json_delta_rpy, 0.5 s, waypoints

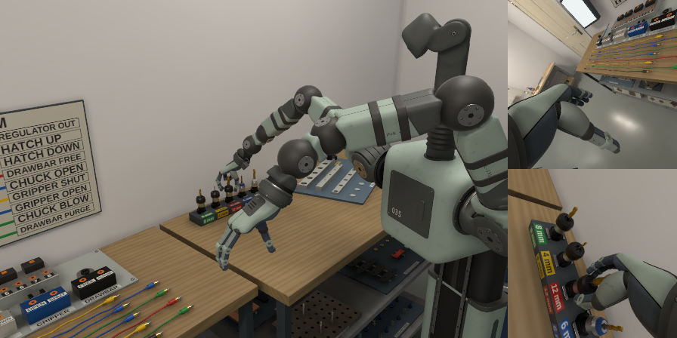R 350 -712 947, 0 1 -100, 77 -63 -1, 42, tips 12 12 104, 20 66 105, 5 67 105, -8 34 55. L 569 72 1155, 0 0 -100, -100 0 0, 81, tips 13 10 103, 18 -89 104, 3 -89 105, -11 -90 102. Base. Camera 804 720 1579, -34 -87 -35, -93 37 -3

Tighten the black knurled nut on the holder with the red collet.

{"right": {"position": {"x": 0.2, "y": -2.8, "z": -1.1}, "rotation": {"roll": -0.4, "pitch": -0.6, "yaw": 48.2}, "grip": 0.36, "thumb": {"thumb_x": 0.1, "thumb_y": 6.8, "thumb_z": 0.0}, "index": {"index_x": 0.0, "index_y": -7.1, "index_z": 0.0}, "middle": {"middle_x": 0.0, "middle_y": -7.1, "middle_z": 0.0}, "ring": {"ring_x": 0.0, "ring_y": 0.0, "ring_z": -0.7}}, "left": {"position": {"x": 0.5, "y": -0.4, "z": -0.3}}, "base": {"forward": -0.1, "left": 0.1, "turn_left": 0.0}}
